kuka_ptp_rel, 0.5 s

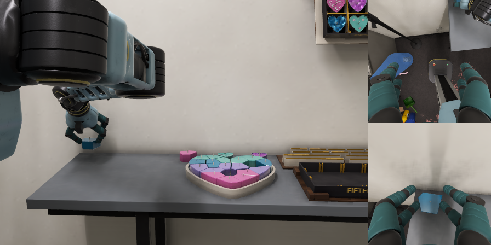R joints 77 7 -93 63 -139 52 -28, 681 24 918, 69 14 -71, 20 -98 0, 50, tips 19 -33 131, 19 33 131, -19 28 131, -19 -27 132. L joints 128 60 -78 125 -57 110 -18, 323 202 1214, 20 0 -98, 0 -100 0, 112, tips 19 66 131, 19 -66 131, -19 -66 131, -19 66 131. Torso joints 704. Base. Camera -357 -456 1197, 96 18 -22, 19 -98 -1

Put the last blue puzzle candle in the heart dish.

R: PTP_REL {A1 1.19, A2 17.29, A3 0.71, A4 19.37, A5 -3.93, A6 11.18, A7 12.19}
R: GRIP(50.9)
L: PTP_REL {A1 0.00, A2 0.06, A3 0.01, A4 0.02, A5 0.01, A6 0.01, A7 -0.03}
